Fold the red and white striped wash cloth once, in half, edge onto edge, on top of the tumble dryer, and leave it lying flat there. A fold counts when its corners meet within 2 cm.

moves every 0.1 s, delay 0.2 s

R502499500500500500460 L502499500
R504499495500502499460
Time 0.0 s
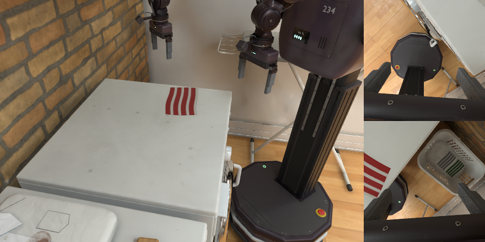C537 R478617525500600500446500584110e539524563 L559611447500600500446500584110e593517385

R508498486501506497460
R513498478502509495500 L501500499
R516499472502511493500
R518500468502512492466
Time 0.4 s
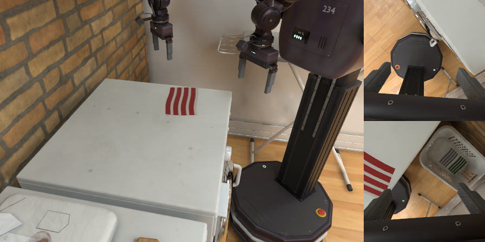C537 R481616519505600501453501588100e536522560 L559611447500600500446500584110e593517385

R519502467502513492500
R519505466502514492500
R519508464501514492500
R520512463501513492500
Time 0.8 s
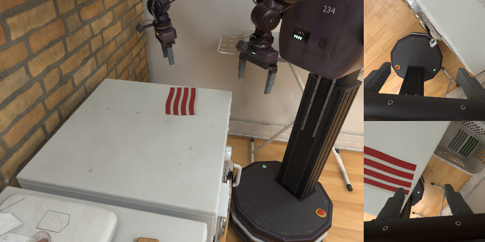C537 R489618505517598503472502596066e529521550 L559611446500600500446500584110e593517385

R520515462502513492500
R520518463502513492500
R519519463501513492500
R517517468501511494500
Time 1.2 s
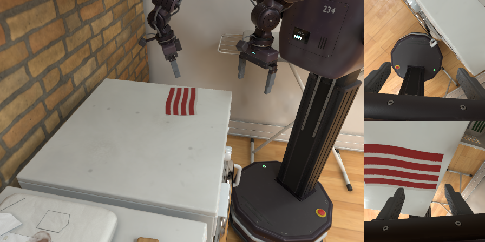C537 R497625488530595501492501600066e522524539 L559611447500600500446500584110e593517385

R513514475501509495500
R509509484500506497500
R505503493
hold
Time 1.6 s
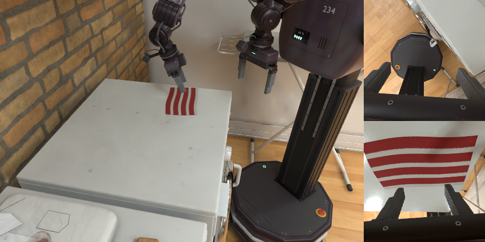C537 R502631477537593499505499600066e517529532 L559611446500600500446500584110e593517385

hold
hold
hold
hold
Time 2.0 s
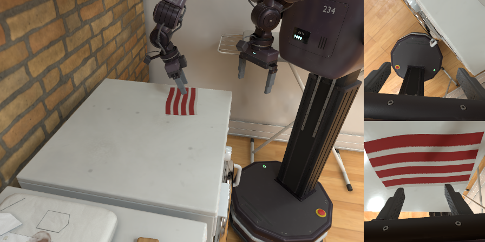C537 R502632477537593498506500600066e517529532 L559611447500600500446500584110e593517385

hold
R502498500
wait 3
R501506500
R501515501
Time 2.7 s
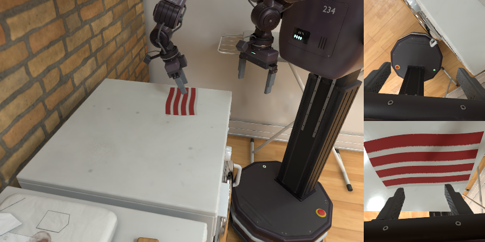C537 R503631477537593498506500600066e517529533 L559611447500600500446500584110e593517385

R500520501
R500519501
R501511501
R502504500
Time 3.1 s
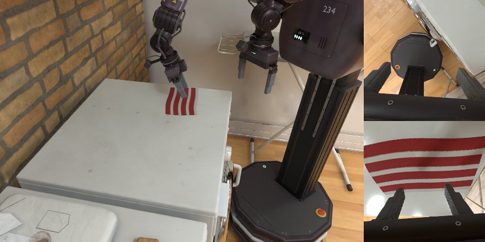C537 R502637477537593498506500600066e516532531 L559611447500600500446500584110e593517385

R502501500
R502501500
R501501500
R501501500
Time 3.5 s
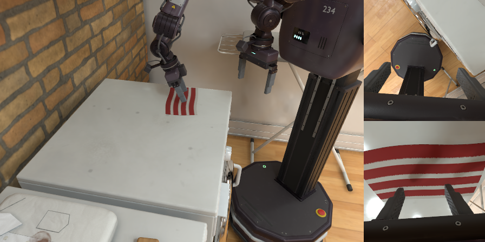C537 R502641477537593498506500600066e515533531 L559611447500600500446500584110e593517385

hold
hold
hold
R501500500
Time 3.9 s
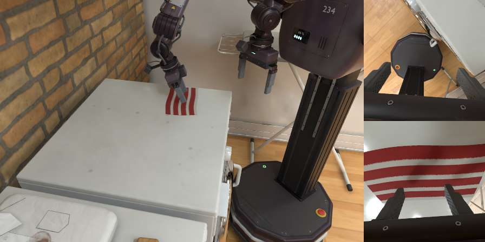C537 R502641477537593498506500600066e515534531 L559611447500600500446500584110e593517385

R501501500
R501501500
R501501499
hold
hold
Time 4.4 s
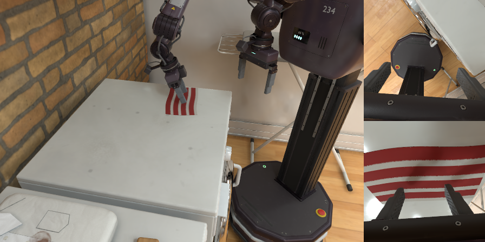C537 R502642477537593498506500600066e515534530 L559611447500600500446500584110e593517385

hold
R502500500
R502502500
R501503500
R501502500
R502501500
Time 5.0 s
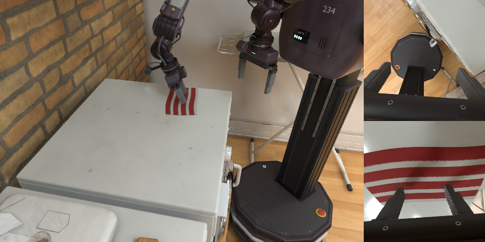C537 R502643477537593498506500600066e515535530 L559611447500600500446500584110e593517385

R502500500
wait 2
R501500500
R501501500
R501501500
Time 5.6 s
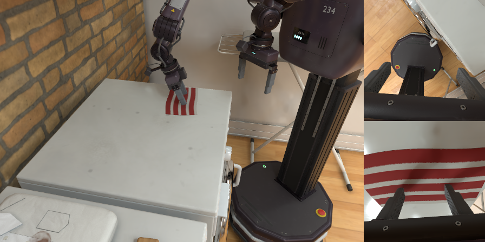C537 R502644477537593498506500600066e515535530 L559611447500600500446500584110e593517385

R501501500
R502502500
hold
hold
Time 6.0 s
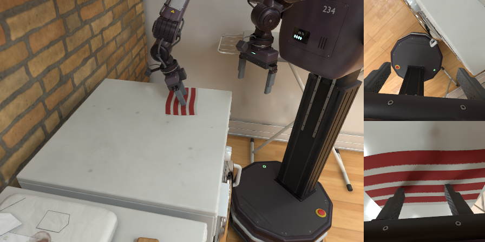C537 R502644477537593498506500600066e514535530 L559611447500600500446500584110e593517385

R502501500500500499490
R502502500500500499490
R502502500500500500490
hold
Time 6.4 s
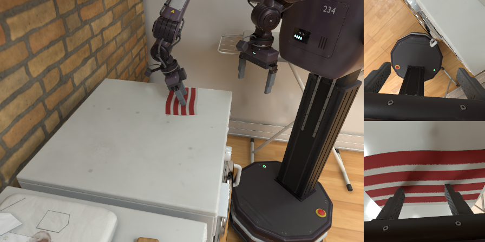C537 R502644477538593498506500600066e514535529 L559611447500600500446500584110e593517385

hold
hold
R502503500
R502503500500500500490
R502502500500500500490
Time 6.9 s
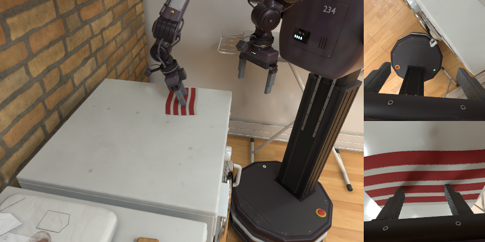C537 R502644477538593498506500600064e514535529 L559611447500600500446500584110e593517385

R502502500500500500490
R502503500500500500490
R502503501500500500490
R502503501500500500490
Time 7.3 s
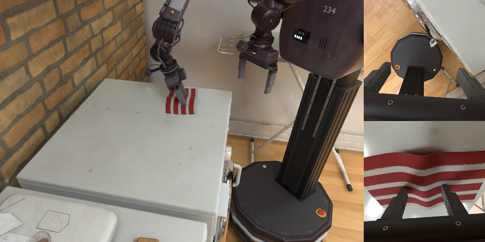C537 R502644477538593498506500600053e514535529 L559611447500600500446500584110e593517385

R502502501500500500490
R502502500500500500490
R502503500500500500490
R502503500500500501490
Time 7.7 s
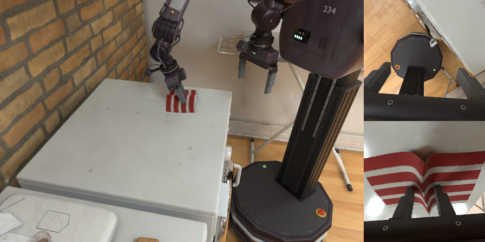C537 R502644477538592498506500600028e514535529 L559611447500600500446500584110e593517385

R502502501501500501490
R502502501501500500491
R502503501500500500493
hold
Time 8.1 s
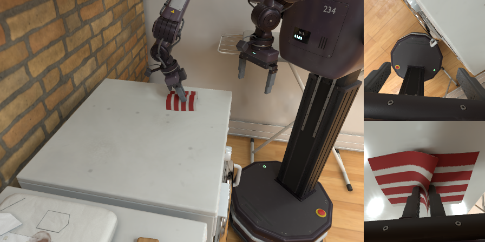C537 R502644477537593498506500600008e514535529 L559611447500600500446500584110e593517385

hold
R502502500
hold
hold
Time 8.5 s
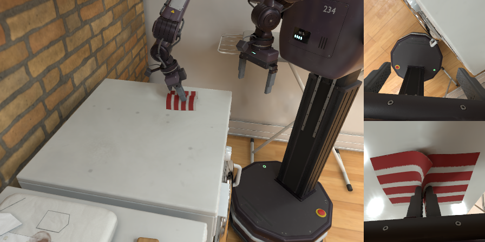C537 R502644477537593498506500600005e514535530 L559611447500600500446500584110e593517385

hold
hold
hold
R502503500
hold
hold
R502502500
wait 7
R502503500
hold
R502502500
hold
hold
hold
hold
hold
hold
R502503500
hold
R502502500
hold
hold
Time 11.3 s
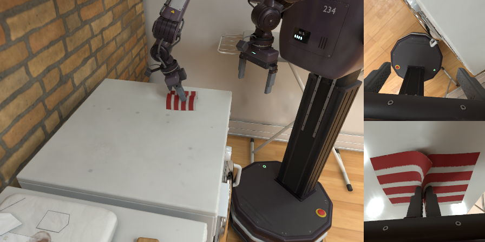C537 R502644477537593498506500600005e514535529 L559611447500600500446500584110e593517385

hold
R502501500
R502500500
R502500500500500500495
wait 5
